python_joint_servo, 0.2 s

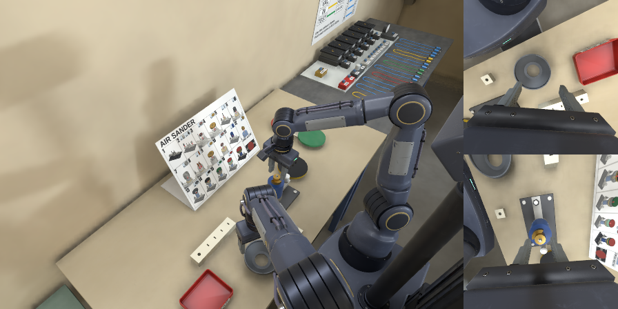R joints -42 19 -22 101 -13 69 120, 406 -117 174, 0 0 -100, 100 -7 0, 39. L joints -19 8 8 121 -21 63 11, 317 127 134, 0 0 -100, 48 88 0, 77. Torso joints 480. Base. Camera 89 508 969, 44 -54 -72, -77 -63 -1
right.servo_j([-0.735, 0.325, -0.388, 1.760, -0.226, 1.210, 2.088])
right.gripper.move(0.039)
left.servo_j([-0.338, 0.131, 0.144, 2.117, -0.369, 1.093, 0.186])
left.gripper.move(0.077)
torso.move(0.480)
base.move(0.000, 0.000, 0.000)

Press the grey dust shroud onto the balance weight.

right.servo_j([-0.697, 0.284, -0.375, 1.725, -0.243, 1.272, 1.912])
right.gripper.move(0.048)
left.servo_j([-0.350, 0.206, 0.141, 2.180, -0.408, 0.970, 0.260])
